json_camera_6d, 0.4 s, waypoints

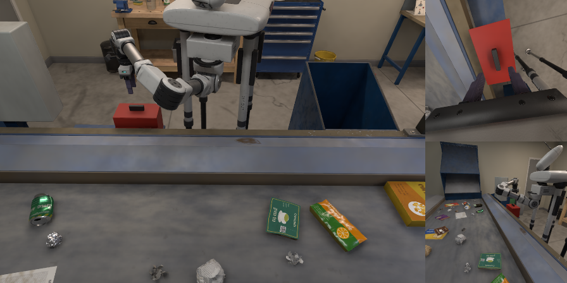R -365 -244 1199, -2 75 66, 0 -66 75, 50. Base. Camera 1756, 1 -75 -67
{"arm": {"position": [-0.365, -0.244, 1.199], "rotation": [-1.000, -0.011, -0.011, 0.000, -0.663, 0.748], "gripper": 0.050}, "base": [0.000, 0.000, 0.000]}

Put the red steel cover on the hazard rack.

{"done": true}
